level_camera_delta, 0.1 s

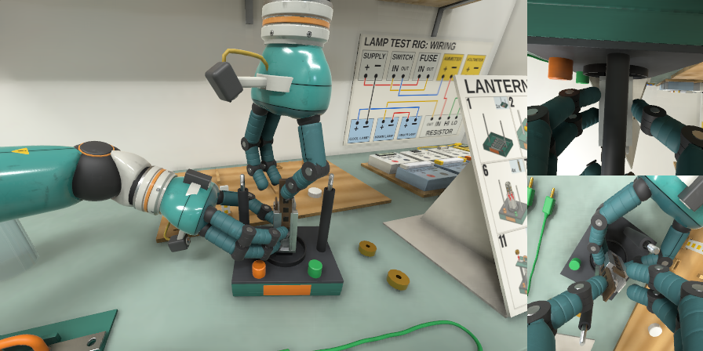R 19 115 235, -6 100 7, -62 -9 78, 18, tips 0 -16 143, 12 19 145, -12 18 145. L 13 187 241, 93 37 1, -1 0 100, 26, tips 0 22 145, 12 -21 146, -12 -20 147. Base. Head -16 24. Camera 1077, 0 41 91, 100 0 0

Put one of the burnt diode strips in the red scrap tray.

R502501498500500500501t500499500i500501500m500501500 L500501499500500500485t500486496i500509497m500508497 E500500
